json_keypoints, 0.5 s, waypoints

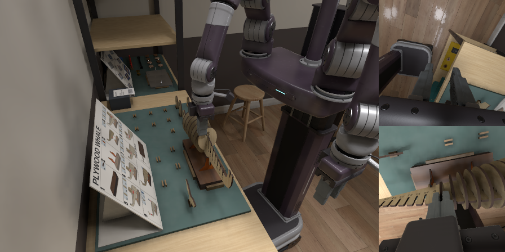R 423 13 206, 0 0 -100, -18 -98 0, 5. L 287 400 229, 1 -1 -100, 100 0 1, 32. Base. Camera 743 583 708, -35 -73 -59, -90 44 -1
{"right": {"points": [423.0, 13.1, 325.8, 425.0, 25.4, 205.9, 420.7, 1.1, 205.8]}, "left": {"points": [286.1, 400.5, 349.0, 312.7, 399.7, 229.2, 261.0, 399.7, 228.9]}, "base": [0.0, 0.0, 0.000]}

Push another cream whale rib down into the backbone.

{"right": {"points": [422.2, 11.7, 294.7, 426.1, 31.6, 174.8, 419.1, -7.4, 174.6]}, "left": {"points": [286.1, 400.6, 348.9, 312.6, 399.8, 229.1, 261.0, 399.8, 228.8]}, "base": [0.0, 0.1, 0.000]}
